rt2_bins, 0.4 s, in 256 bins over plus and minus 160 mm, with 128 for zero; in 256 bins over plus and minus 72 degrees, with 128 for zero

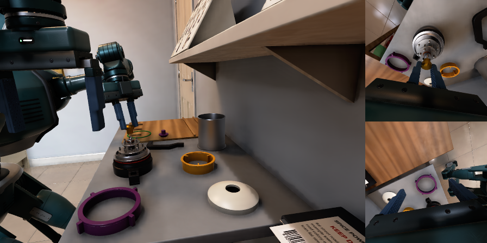R 331 -394 219, 0 0 -100, -98 21 0, 110. L 399 -112 138, 17 -29 -94, 86 50 0, 25. Base. Camera 466 -706 286, 14 96 -25, 99 -16 -4

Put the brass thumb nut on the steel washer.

0 128 128 128 128 128 128 0 128 128 120 128 128 127 255 128 128 128
